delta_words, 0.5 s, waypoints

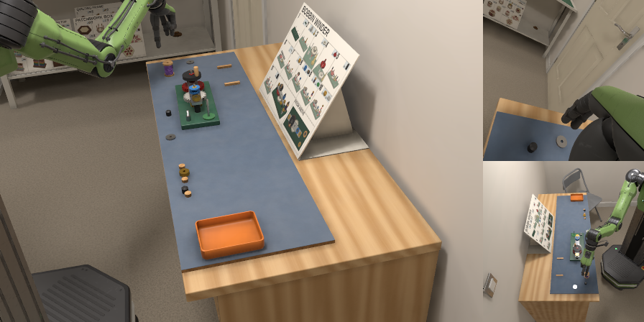R -296 640 1717, 0 100 0, 23 0 97, 90, tips 15 -4 124, 23 101 126, 6 101 125, -10 40 66. Base. Camera 780, -4 55 83, 100 6 0

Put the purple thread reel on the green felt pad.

R right 2 down 52 near 1 cw 1 close 33t500518500i500489500m500487500r500500500 B500500500
